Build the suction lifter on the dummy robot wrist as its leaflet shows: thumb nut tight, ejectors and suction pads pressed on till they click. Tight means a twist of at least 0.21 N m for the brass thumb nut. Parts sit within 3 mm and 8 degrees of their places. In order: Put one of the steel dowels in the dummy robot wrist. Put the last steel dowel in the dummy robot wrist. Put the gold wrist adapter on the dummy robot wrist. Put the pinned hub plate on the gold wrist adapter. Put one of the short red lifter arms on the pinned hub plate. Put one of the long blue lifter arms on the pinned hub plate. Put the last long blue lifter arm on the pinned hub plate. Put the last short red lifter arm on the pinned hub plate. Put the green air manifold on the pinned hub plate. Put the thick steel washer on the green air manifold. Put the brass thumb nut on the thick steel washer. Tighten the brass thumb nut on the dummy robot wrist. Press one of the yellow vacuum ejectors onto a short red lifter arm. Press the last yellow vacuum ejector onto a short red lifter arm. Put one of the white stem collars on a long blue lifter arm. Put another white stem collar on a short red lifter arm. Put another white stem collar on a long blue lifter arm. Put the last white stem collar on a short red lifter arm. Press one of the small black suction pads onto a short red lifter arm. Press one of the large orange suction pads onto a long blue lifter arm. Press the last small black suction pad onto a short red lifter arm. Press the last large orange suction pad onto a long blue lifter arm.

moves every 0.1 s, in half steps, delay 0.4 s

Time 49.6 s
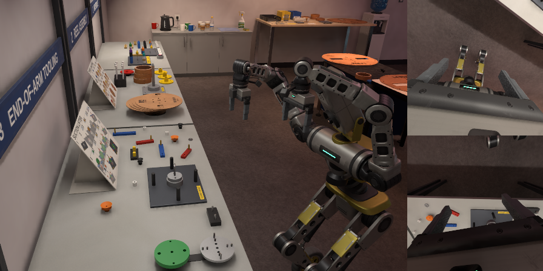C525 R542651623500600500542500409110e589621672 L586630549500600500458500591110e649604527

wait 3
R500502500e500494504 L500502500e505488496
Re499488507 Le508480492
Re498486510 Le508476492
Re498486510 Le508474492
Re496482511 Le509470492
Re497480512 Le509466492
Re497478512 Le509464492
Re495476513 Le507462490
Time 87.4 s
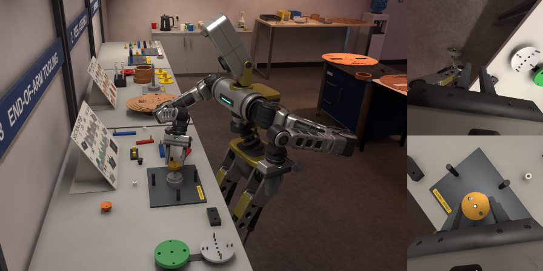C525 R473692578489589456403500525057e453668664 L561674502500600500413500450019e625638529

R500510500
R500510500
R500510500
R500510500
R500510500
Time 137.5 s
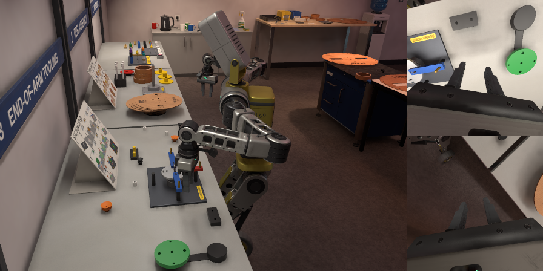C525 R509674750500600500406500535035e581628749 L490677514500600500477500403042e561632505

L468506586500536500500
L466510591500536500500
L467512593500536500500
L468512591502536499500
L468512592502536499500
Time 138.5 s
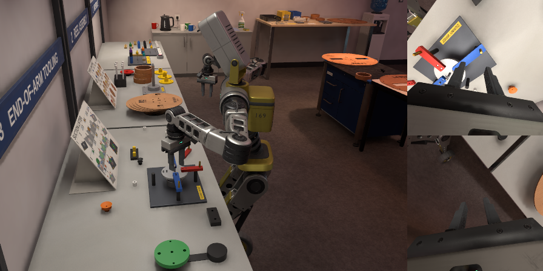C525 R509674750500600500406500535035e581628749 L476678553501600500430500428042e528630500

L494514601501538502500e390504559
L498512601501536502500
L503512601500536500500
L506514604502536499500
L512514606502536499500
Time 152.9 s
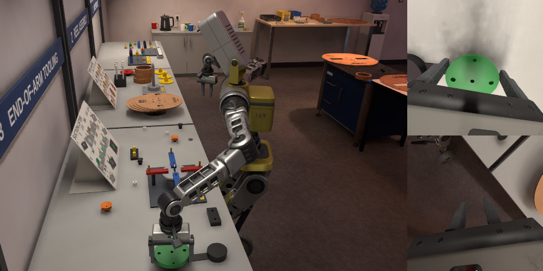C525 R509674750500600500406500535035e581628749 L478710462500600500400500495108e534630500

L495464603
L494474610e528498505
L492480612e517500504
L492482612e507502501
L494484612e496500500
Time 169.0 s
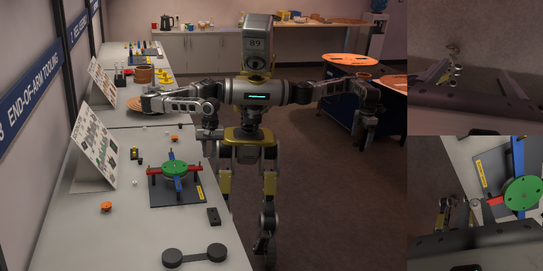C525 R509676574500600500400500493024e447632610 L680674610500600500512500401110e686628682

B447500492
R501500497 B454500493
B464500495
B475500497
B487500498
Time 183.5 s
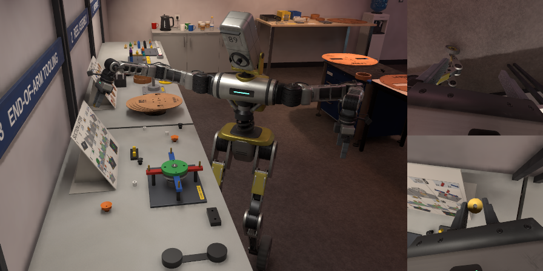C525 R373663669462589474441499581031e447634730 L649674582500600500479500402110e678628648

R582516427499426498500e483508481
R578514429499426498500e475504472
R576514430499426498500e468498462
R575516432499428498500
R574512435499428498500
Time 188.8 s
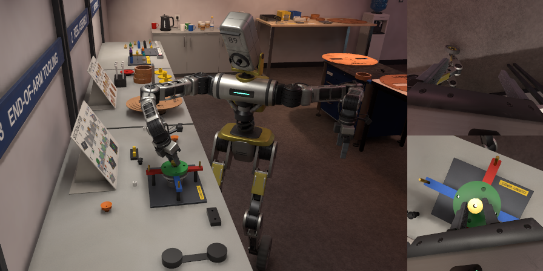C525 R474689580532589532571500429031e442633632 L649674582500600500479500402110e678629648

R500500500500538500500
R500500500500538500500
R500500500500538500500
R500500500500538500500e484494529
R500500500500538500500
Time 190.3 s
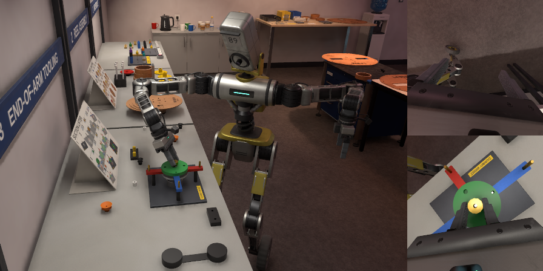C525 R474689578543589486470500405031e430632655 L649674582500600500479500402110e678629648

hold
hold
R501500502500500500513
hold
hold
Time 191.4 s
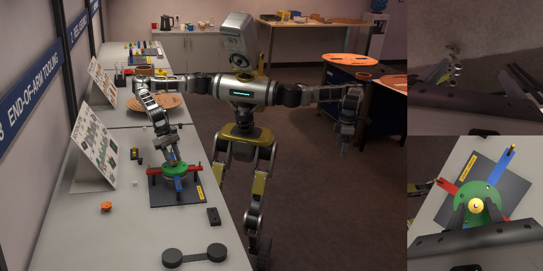C525 R474689578537589473441500419044e428630660 L649674582500600500479500402110e678629648

R502502504503466507500
R500502504503466507500
R499500503504466509500
R501500502502464510500
R501500502501464508500
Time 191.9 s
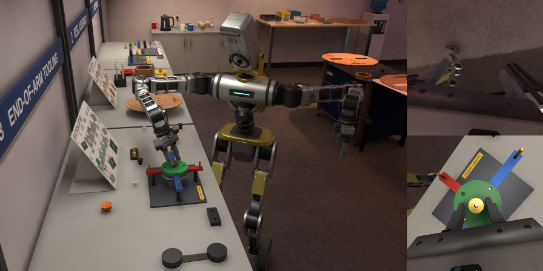C525 R474690579538591481455500411044e429630657 L649674582500600500479500402110e678629648

R499502503501466508500
R499502503500466509500
R501502502500464509500e510492478
R498502501500464509500
R498502501500466509500
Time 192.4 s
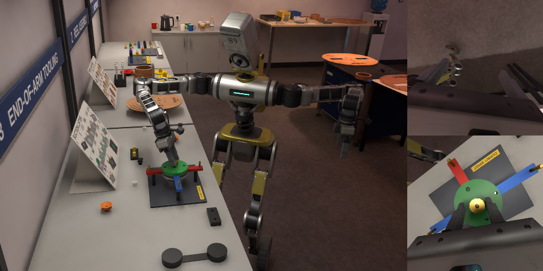C525 R474690580534594497490500401044e432630649 L649674582500600500479500402110e678629648

R498502501498466510500
R498500501497466508500
R498500501497466508500
R499500498497464508500
R497500499495464509500
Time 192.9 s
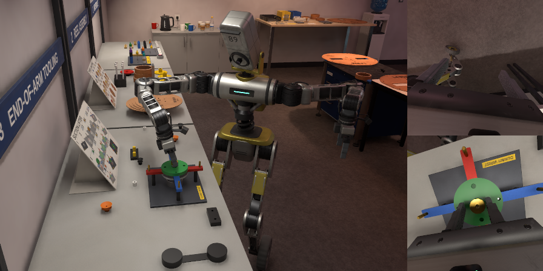C525 R474690580525597506523500403044e435629643 L649674582500600500479500402110e678628648

R498500501495466509500
R498502501494466507500
R499502498496464506500
R499500498494464507500e506488493
R499500498493466505500
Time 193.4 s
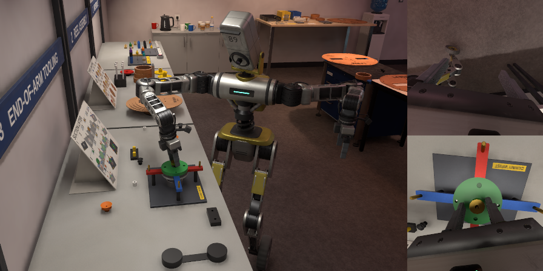C525 R473690580515598509554500416044e436628640 L649674582500600500479500402110e678628648

R499498498493466505500
R499500498493466505500
R501500497492466506500
R500500496493466503500
R500500496493470503500
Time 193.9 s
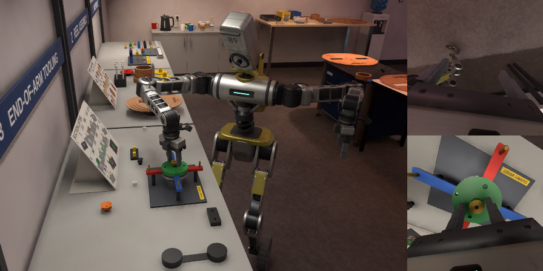C525 R473691580507599508577500436044e437626639 L649674582500600500479500402110e678629648

R499502498495478502500
R500500500496484502500
R500500500498490501500
hold
hold
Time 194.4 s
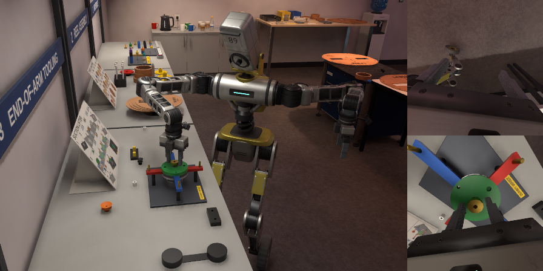C525 R473691579501600502593500463044e437626640 L649674582500600500479500402110e678629648

R500500500500500500460
R500500500500500500460
R500500500500500500464
hold
R500500500500506500500
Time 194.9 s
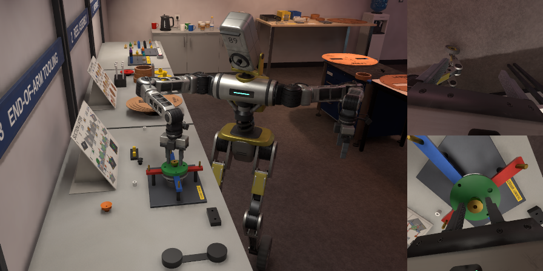C525 R473691579500600500596500471044e437626640 L649674582500600500479500402110e678629648

R500500500500542500500
R500500500500582500500
R500500500500598500500
R500500500500602500500e499492503
R500500500500602500500
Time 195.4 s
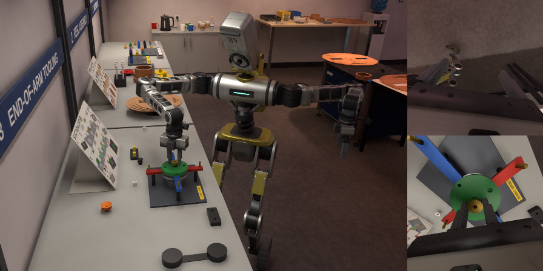C525 R473691579500600500594500466031e437626640 L649674582500600500479500402110e678629648

R500500500500602500500
R498500501500602500500
R498500501500602500500
R498500501500602500500e502490499
R498500501500602500500
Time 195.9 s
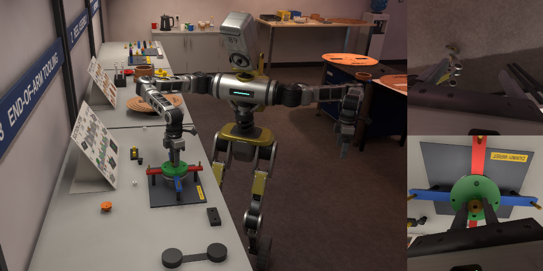C525 R473691579500600500538500407031e437626640 L649674582500600500479500402110e678629648

R498500501500602500500
R498500501500602500500
R499500503500602500500
R499500503501602502500
R499500503501602502500
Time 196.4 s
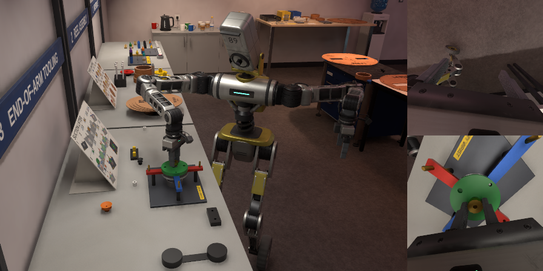C525 R473691579501600500446500416031e437624640 L649674582500600500479500402110e678629648

R499500503500602500500e502490499
R501500502500602500500
R501500502502602499500
R501500502502602499500
R501500502500602500500
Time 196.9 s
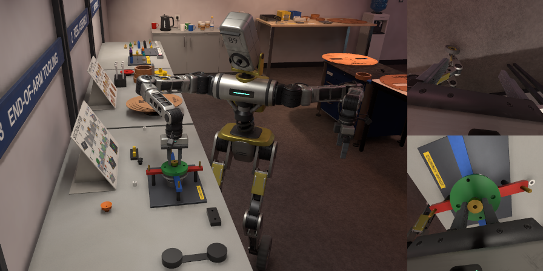C525 R473691579500600499400500496031e437624640 L649674582500600500479500402110e678629648

R501500502500602500500
R501500502502602499500e502490499
R501500502502600499500
R501500502500600500500
R501500502500602500500
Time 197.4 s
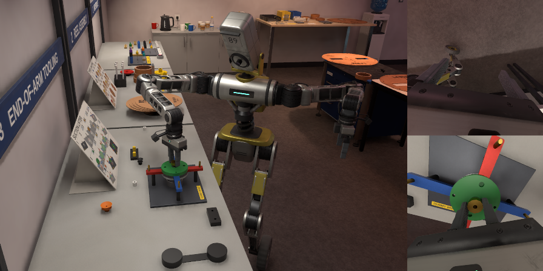C525 R473691579500600499440500580031e437623640 L649674582500600500479500402110e678629648

R501500502500596500500
R500500500500560500500
hold
hold
hold
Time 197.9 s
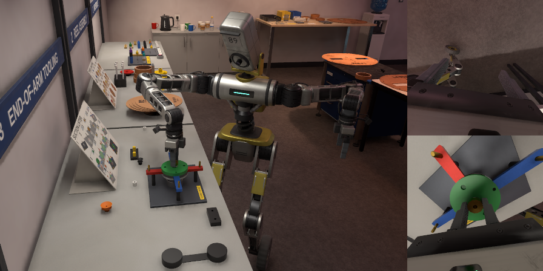C525 R473691579500600500531500595031e437622640 L649674582500600500479500402110e678629648

R500500500500500500511
hold
hold
hold
R500500500500476500500
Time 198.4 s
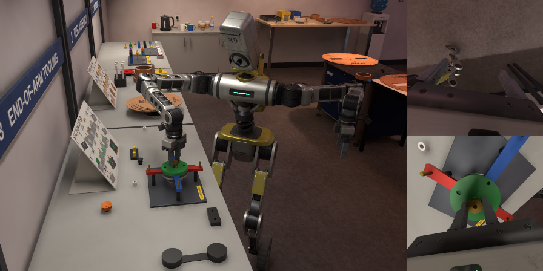C525 R473691579499600500555500584031e437622640 L649674582500600500479500402110e678629648

R500500500500436500500
R500500500500406500500e500500500
R500500500500396500500
R500500500500396500500
R500500500500396500500
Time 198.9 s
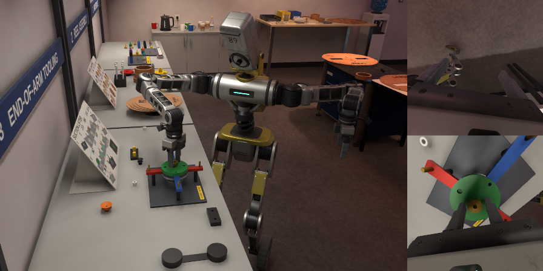C525 R473691579500600500543500590042e437622640 L649674582500600500479500402110e678629648

R500500500500396500500
R500500500500396500500e500500500
R500500500500396500500
R500500500500396500500
R500500500500396500500
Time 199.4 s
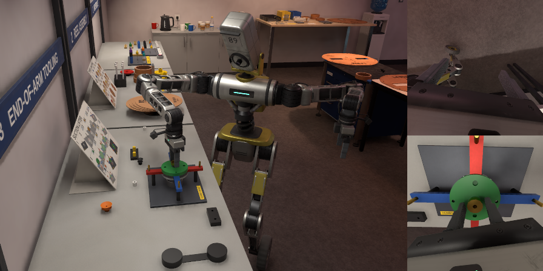C525 R473691579500600500449500586042e437623640 L649674582500600500479500402110e678629648

R500500500500396500500
R500500500500396500500e500500500
R500500500500396500500
R500500500500396500500
R500502500500396500500
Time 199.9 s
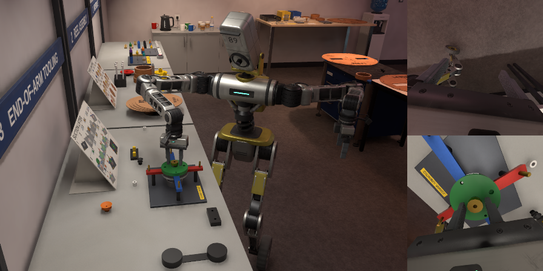C525 R473691579500600500400500506042e437624640 L649674582500600500479500402110e678629648

R500500500500396500500
R500500500500396500500e499498503
R500500500500396500500
R500500500500396500500
R500500500500396500500
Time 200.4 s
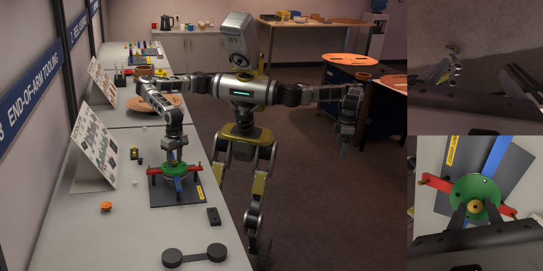C525 R473691579500600500440500420042e437625640 L649674582500600500479500402110e678629648

R500500500500396500500
R500500500500396500500e500498500
R500500500500396500500
R500500500500396500500
R500500500500396500500
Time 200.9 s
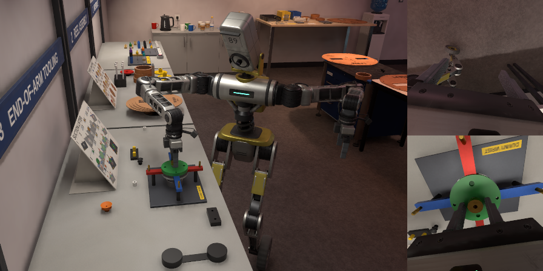C525 R473691579500600500533500406042e436626640 L649674582500600500479500402110e678629648

R500500500500396500500
R500500500500396500500
R500500500500420500500e503496497
R500500500501462502500
hold
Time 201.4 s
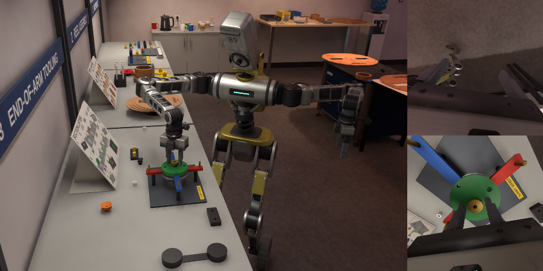C525 R473691579500600500597500475042e436627641 L649674582500600500479500402110e678629648

R500500500500500500500
hold
R500500500500500500460
R500500500500500500460
R500500500500500500462
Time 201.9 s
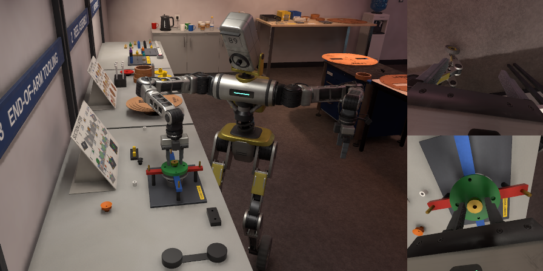C525 R473691579500600500598500522042e437626640 L649674582500600500479500402110e678629648

hold
R500500500500524500500
R500500500500566500500
R500500500500594500500
R500500500500602500500
R500500500500604500500
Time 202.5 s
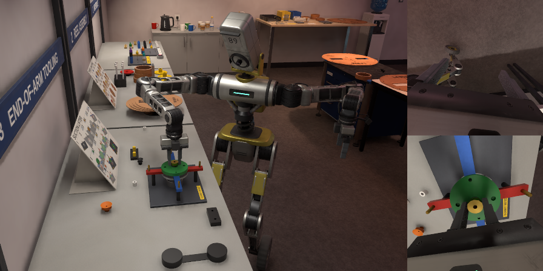C525 R473691579500600500598500522031e436626640 L649674582500600500479500402110e678629648

R500500500500604500500e499492503
R500500500500604500500
R500500500500604500500
R500500500500604500500
R500500500500604500500
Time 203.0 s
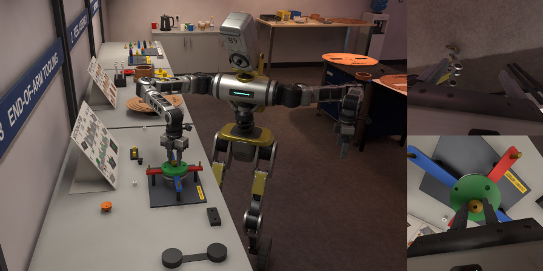C525 R473691579500600500577500436031e437626640 L649674582500600500479500402110e678629648

R498500501500604500500e499492503
R498500501500606500500
R498500501500606500500
R498500501500604500500
R498500501500604500500
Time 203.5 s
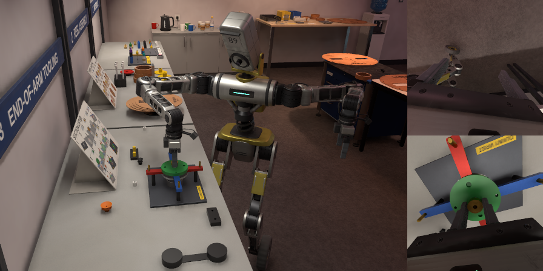C525 R473691579500600500500500400031e437626640 L649674582500600500479500402110e678629648

R499500503500604500500e502492499
R499500503500604500500
R501500502500604500500
R501500502500604500500
R501500502500604500500
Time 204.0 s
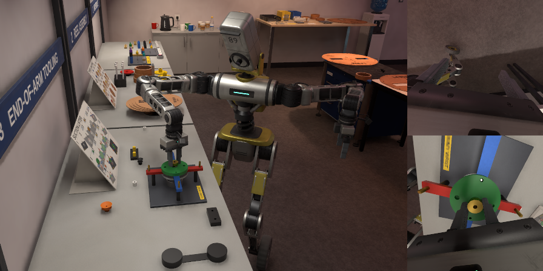C525 R473691579500600500416500445031e437625640 L649674582500600500479500402110e678629648

R501500502502604499500e503492497
R501500502502604499500
R501500502500604500500
R501500502500604500500
R501500502500604500500
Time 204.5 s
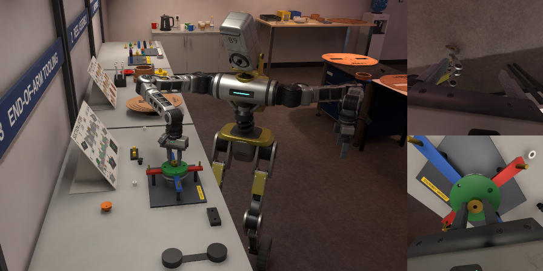C525 R473691579500600499408500539031e437624640 L649674582500600500479500402110e678629648

R501500502500604500500e502492499
R501500502500604500500
R501500502500604500500
R500500500500582500500
R500500500500540500500
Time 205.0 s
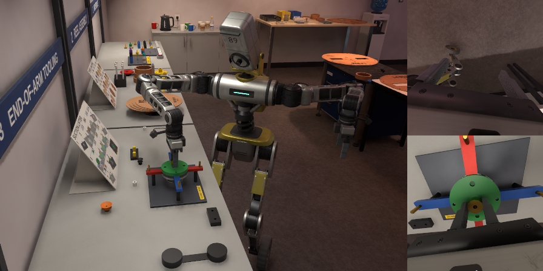C525 R473691579500600500491500600031e437622640 L649674582500600500479500402110e678629648

hold
hold
R500500500500500500511
hold
hold
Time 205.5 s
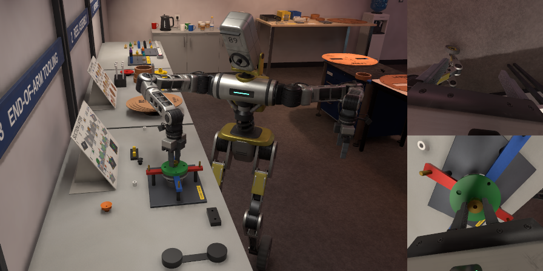C525 R473691579500600500555500584031e437622640 L649674582500600500479500402110e678629648

hold
R500500500500492500500
R500500500500456500500
R500500500500418500500e500500500
R500500500500400500500
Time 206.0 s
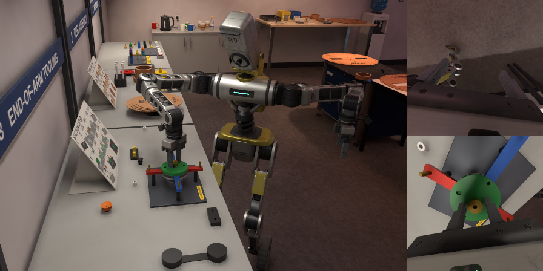C525 R473691579500600500555500583042e437622640 L649674582500600500479500402110e678629648

R500500500500396500500
R500500500500396500500
R500500500500396500500
R500500500500394500500e500500500
R500500500500396500500
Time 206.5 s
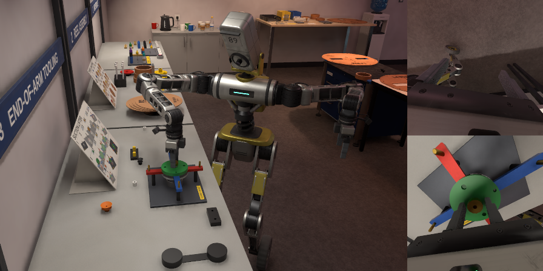C525 R473691579500600500497500600042e437623640 L649674582500600500479500402110e678629648

R500500500500396500500
R500500500500396500500
R500500500500396500500
R500500500500396500500e500502500
R500500500500396500500
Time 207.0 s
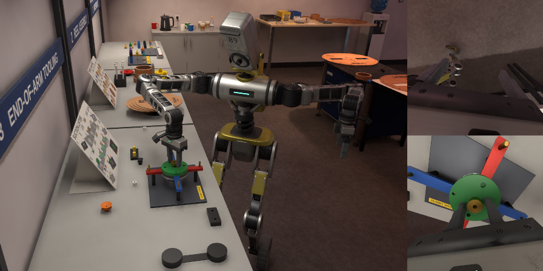C525 R473691579500600500420500561042e437623640 L649674582500600500479500402110e678629648

R500500500500396500500
R500500500500396500500
R500500500500396500500e500498500
R500500500500396500500
R500500500500396500500
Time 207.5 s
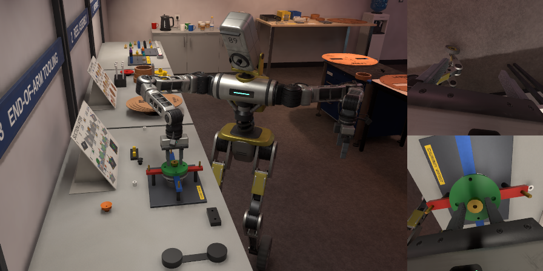C525 R473691579500600500406500467042e437625640 L649674582500600500479500402110e678629648

R500500500500396500500
R500500500500396500500
R500500500500396500500e500500500
R500500500500396500500
R500500500500396500500
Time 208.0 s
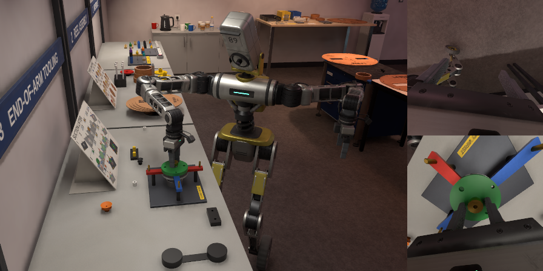C525 R473691579500600500475500403042e437625640 L649674582500600500479500402110e678629648

R500500500502396499500
R500500500500396500500
R500500500500394500500e500500500
R498500501500394500500
R500500500500404500500
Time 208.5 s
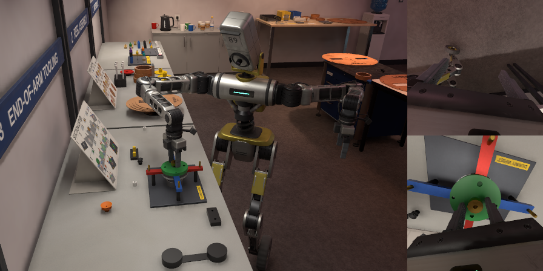C525 R473691579500600500567500426042e436626640 L649674582500600500479500402110e678629648

R500502500500440500500
R500500500
hold
hold
R500500500500500500460
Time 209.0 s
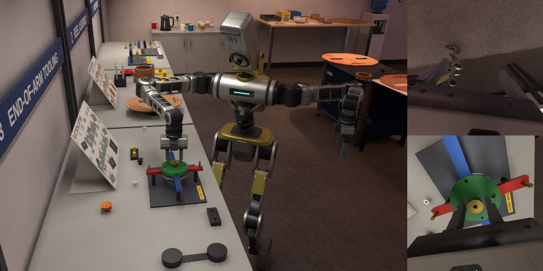C525 R473691579500600500599500513042e436627641 L649674582500600500479500402110e678629648

R500500500500500500460
R500500500500500500460
hold
R500500500500524500500
R500500500500566500500e503492497
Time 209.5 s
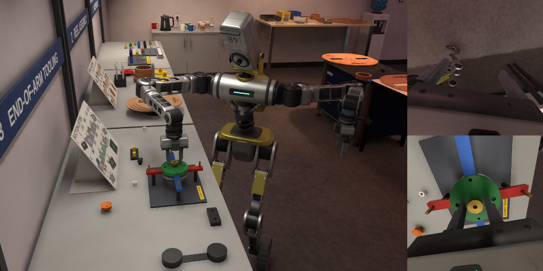C525 R473691579500600500598500522031e436628641 L649674582500600500479500402110e678629648

R500500500500594500500
R500500500500602500500
R500500500500604500500
R500500500500604500500
R500500500500604500500e503494497
